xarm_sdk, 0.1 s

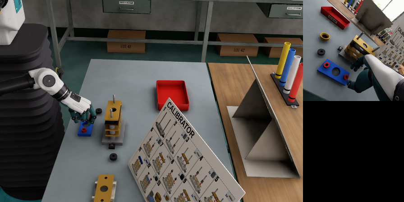R 332 -343 872, 0 0 -100, 99 -10 0, 36, tips 15 21 124, 24 72 125, 6 72 125, -10 40 66, -21 39 59. Base. Camera 498 -1347 1683, 8 81 -58, 100 -8 3
arm.set_servo_cartesian([331.9, -343.1, 871.5, -180.0, -0.1, 84.2])
arm.set_gripper_position(315)
arm.move_thumb(15.4, 21.5, 124.1)
arm.move_index(23.6, 71.9, 125.4)
arm.move_middle(6.5, 72.1, 125.3)
arm.move_ring(-10.0, 39.8, 65.5)
arm.move_little(-21.0, 38.8, 59.4)
base.move(0.0, 0.0, 0.0)

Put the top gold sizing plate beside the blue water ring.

arm.set_servo_cartesian([339.2, -342.5, 888.6, -180.0, -0.1, 84.2])
arm.set_gripper_position(444)
arm.move_thumb(15.4, 9.4, 124.2)
arm.move_index(23.6, 83.9, 125.3)
arm.move_middle(6.5, 84.1, 125.3)
arm.move_ring(-10.0, 39.8, 65.7)
arm.move_little(-21.0, 39.0, 58.6)
